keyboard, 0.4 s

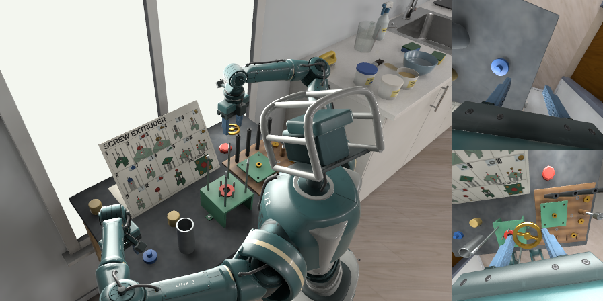R 39 811 1000, -1 100 0, 69 0 73, 57. L -287 1006 595, -1 100 0, -71 0 -71, 66. Base. Camera 1090, 1 68 73, 100 -2 0

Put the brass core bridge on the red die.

R> a11 r6 s88 q14 x10
